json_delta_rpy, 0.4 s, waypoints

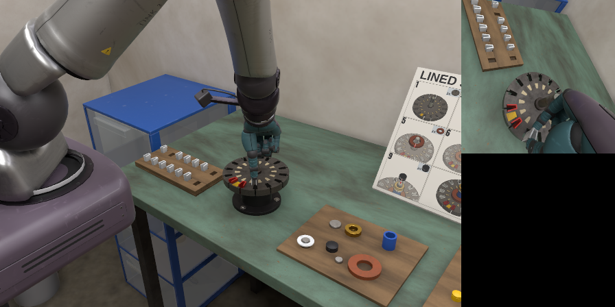R 463 -49 122, -19 -15 -97, 78 57 -24, 5, tips 15 32 124, 16 60 125, 7 44 64, -10 42 56, -22 41 51. Base. Camera -128 -538 592, 64 60 -48, 66 -75 -6

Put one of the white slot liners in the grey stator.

{"arm": {"position": {"x": -0.1, "y": -0.7, "z": -4.5}, "rotation": {"roll": 0.0, "pitch": 0.1, "yaw": 0.2}, "grip": 0.00, "thumb": {"thumb_x": 1.0, "thumb_y": 13.4, "thumb_z": -3.9}, "index": {"index_x": 1.6, "index_y": -13.1, "index_z": -4.4}, "middle": {"middle_x": -0.1, "middle_y": 0.0, "middle_z": -0.1}, "ring": {"ring_x": -0.2, "ring_y": 0.3, "ring_z": -0.4}, "little": {"little_x": 0.5, "little_y": 0.0, "little_z": 0.0}}, "base": {"forward": 0.6, "left": 0.5, "turn_left": 0.0}}
